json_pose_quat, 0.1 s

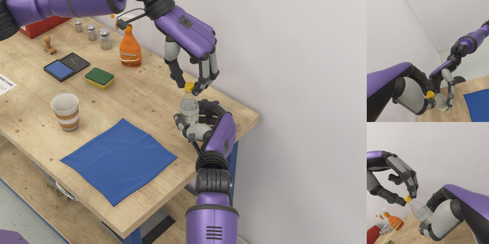R 862 -132 998, 17 95 -24, 98 -17 2, 52, tips 26 43 217, 37 121 219, 8 121 219, -22 119 213, -48 122 191. L 865 -130 1119, 0 0 -100, -34 94 0, 24, tips 26 -55 218, 41 -107 219, 11 -103 220, -17 -71 116, -37 -69 104. Camera -6 -927 2129, 51 49 -71, 68 -73 -1
{"right": {"position": [0.862, -0.132, 0.998], "rotation": [0.390, -0.601, -0.511, -0.475], "gripper": 0.052, "thumb": [0.026, 0.043, 0.217], "index": [0.037, 0.121, 0.219], "middle": [0.008, 0.121, 0.219], "ring": [-0.022, 0.119, 0.213], "little": [-0.048, 0.122, 0.191]}, "left": {"position": [0.865, -0.130, 1.119], "rotation": [0.001, 0.173, -0.985, 0.000], "gripper": 0.024, "thumb": [0.026, -0.055, 0.218], "index": [0.041, -0.107, 0.219], "middle": [0.011, -0.103, 0.220], "ring": [-0.017, -0.071, 0.116], "little": [-0.037, -0.069, 0.104]}}

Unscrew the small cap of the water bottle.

{"right": {"position": [0.862, -0.133, 0.998], "rotation": [0.391, -0.601, -0.510, -0.475], "gripper": 0.037, "thumb": [0.025, 0.081, 0.207], "index": [0.036, 0.103, 0.215], "middle": [0.008, 0.105, 0.214], "ring": [-0.021, 0.114, 0.212], "little": [-0.048, 0.121, 0.191]}, "left": {"position": [0.866, -0.130, 1.119], "rotation": [0.002, 0.271, -0.963, 0.000], "gripper": 0.004, "thumb": [0.030, -0.090, 0.206], "index": [0.038, -0.089, 0.213], "middle": [0.010, -0.088, 0.212], "ring": [-0.017, -0.071, 0.111], "little": [-0.036, -0.070, 0.100]}}
